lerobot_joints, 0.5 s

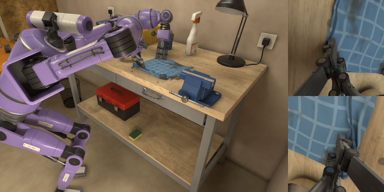R joints 147 43 -86 104 -84 74 144, 558 159 917, 25 19 -95, -72 -61 -31, 0. L joints 123 74 -70 63 116 -101 0, 698 270 917, -14 -35 -93, -34 -86 38, 0. Torso joints 234. Camera 517 -917 1397, 5 83 -55, 100 -6 0
{"right_j1.pos": 147.4, "right_j2.pos": 42.7, "right_j3.pos": -85.8, "right_j4.pos": 104.0, "right_j5.pos": -84.1, "right_j6.pos": 73.5, "right_j7.pos": 144.0, "right_grip.pos": 0, "left_j1.pos": 122.8, "left_j2.pos": 74.4, "left_j3.pos": -69.6, "left_j4.pos": 63.3, "left_j5.pos": 116.2, "left_j6.pos": -101.1, "left_j7.pos": 0.4, "left_grip.pos": 0, "t1.pos": 233.7}

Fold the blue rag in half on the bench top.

{"right_j1.pos": 147.8, "right_j2.pos": 47.1, "right_j3.pos": -85.1, "right_j4.pos": 113.0, "right_j5.pos": -84.1, "right_j6.pos": 74.0, "right_j7.pos": 148.7, "right_grip.pos": 0, "left_j1.pos": 122.6, "left_j2.pos": 74.3, "left_j3.pos": -69.7, "left_j4.pos": 63.2, "left_j5.pos": 116.1, "left_j6.pos": -101.0, "left_j7.pos": 0.4, "left_grip.pos": 0, "t1.pos": 233.5}
